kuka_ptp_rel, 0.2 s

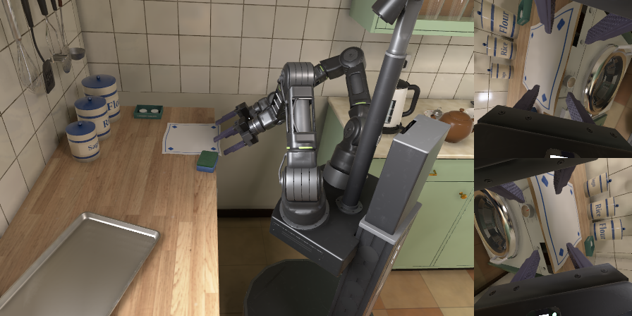R joints 41 39 47 119 -12 -5 -140, 606 -48 6, 60 59 -54, 39 38 84, 65. L joints -57 49 -17 110 -69 63 48, 521 49 3, 58 58 -57, -41 -40 -82, 65. Torso joints 527. Camera -315 967 824, 52 -63 -58, -75 -66 5

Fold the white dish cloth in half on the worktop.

R: PTP_REL {A1 -3.64, A2 2.31, A3 -2.13, A4 -3.25, A5 0.06, A6 -0.27, A7 0.19}
R: GRIP(51.8)
L: PTP_REL {A1 1.33, A2 -0.32, A3 -0.99, A4 -0.21, A5 -1.22, A6 -1.38, A7 -0.53}
L: GRIP(51.7)
